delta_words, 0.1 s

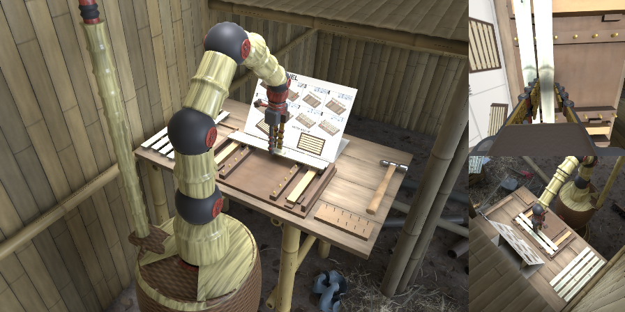R 141 853 1175, 0 100 -1, -54 -1 -84, 31. Base. Camera 1713, -1 61 80, 100 2 0

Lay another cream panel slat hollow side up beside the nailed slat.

R left 1 down 3 near 1 tipaway 0 close 31 B500500500
